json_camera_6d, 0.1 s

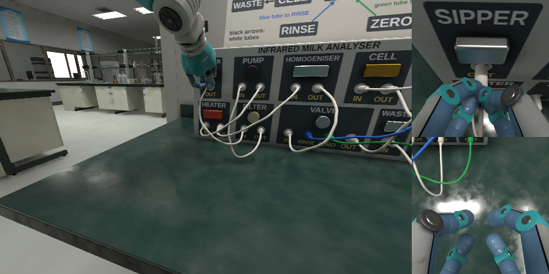R 469 -71 121, 19 60 78, 49 63 -60, 22, tips 0 -18 123, 18 0 123, 0 18 123, -18 0 123. L 3 -154 486, 24 34 91, 80 -59 1, 0, tips 0 0 120, 6 0 124, 0 -8 122, -8 0 122. Base. Head 19 19. Camera 197, 0 -95 -32
{"right": {"position": [0.469, -0.071, 0.121], "rotation": [0.853, -0.491, 0.174, 0.487, 0.633, -0.601], "gripper": 0.022, "thumb": [0.000, -0.018, 0.123], "index": [0.018, 0.000, 0.123], "middle": [0.000, 0.018, 0.123], "ring": [-0.018, 0.000, 0.123]}, "left": {"position": [0.003, -0.154, 0.486], "rotation": [-0.546, -0.729, 0.413, 0.804, -0.595, 0.014], "gripper": 0.000, "thumb": [0.000, 0.000, 0.120], "index": [0.006, 0.000, 0.124], "middle": [0.000, -0.008, 0.122], "ring": [-0.008, 0.000, 0.122]}, "base": [0.000, 0.000, 0.000], "head": [0.331, 0.331]}

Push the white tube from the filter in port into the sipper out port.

{"right": {"position": [0.469, -0.070, 0.122], "rotation": [0.854, -0.491, 0.175, 0.487, 0.633, -0.602], "gripper": 0.023, "thumb": [0.000, -0.018, 0.123], "index": [0.018, 0.000, 0.123], "middle": [0.000, 0.018, 0.123], "ring": [-0.018, 0.000, 0.123]}, "left": {"position": [0.005, -0.157, 0.487], "rotation": [-0.547, -0.730, 0.410, 0.803, -0.596, 0.010], "gripper": 0.000, "thumb": [0.000, -0.009, 0.111], "index": [-0.018, 0.000, 0.103], "middle": [0.000, 0.013, 0.105], "ring": [0.014, 0.000, 0.105]}, "base": [0.000, 0.000, 0.000], "head": [0.331, 0.331]}
